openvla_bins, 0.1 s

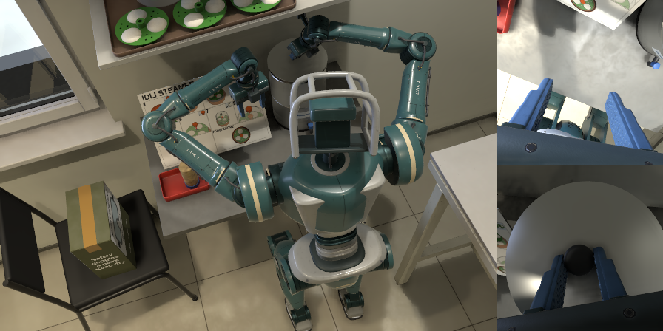R 164 -376 1606, -19 12 98, 82 -53 22, 31. L 11 -180 1511, 11 53 84, 88 -45 16, 60. Base. Camera 1491, -11 -52 -84

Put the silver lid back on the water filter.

128 129 129 128 128 128 0 128 128 128 128 128 128 139 128 128 128
